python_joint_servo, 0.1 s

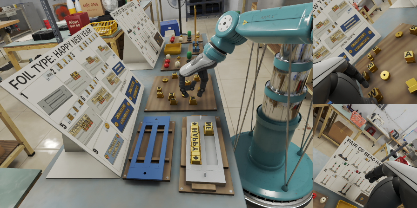R joints 41 8 -35 118 8 -114 38, 464 -89 320, 0 0 -100, 100 0 0, 96, tips 15 -12 123, 21 106 124, 4 106 125. L joints -18 42 -25 118 -9 -60 66, 307 298 39, 0 0 -100, -96 -30 0, 14, tips 15 -26 125, 15 -67 125, 6 -44 74. Torso joints 426. Base. Camera 170 822 379, 38 -73 -56, -92 -38 -13
right.servo_j([0.723, 0.138, -0.609, 2.055, 0.141, -1.993, 0.668])
right.gripper.move(0.096)
right.move_thumb(0.015, -0.012, 0.123)
right.move_index(0.021, 0.106, 0.124)
right.move_middle(0.004, 0.106, 0.125)
left.servo_j([-0.309, 0.730, -0.434, 2.060, -0.156, -1.053, 1.159])
left.gripper.move(0.014)
left.move_thumb(0.015, -0.026, 0.125)
left.move_index(0.015, -0.067, 0.125)
left.move_middle(0.006, -0.044, 0.074)
torso.move(0.426)
base.move(0.000, 0.000, 0.000)

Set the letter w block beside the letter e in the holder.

right.servo_j([0.724, 0.138, -0.608, 2.055, 0.141, -1.994, 0.668])
left.servo_j([-0.300, 0.733, -0.445, 2.052, -0.157, -1.052, 1.168])
left.move_index(0.015, -0.068, 0.125)
